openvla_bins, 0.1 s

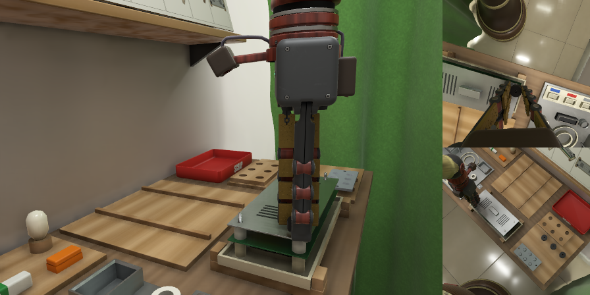R 85 73 343, 4 97 22, -14 23 -96, 25. Camera 1056, -3 -97 -22

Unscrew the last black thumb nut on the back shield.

128 128 128 128 130 128 63
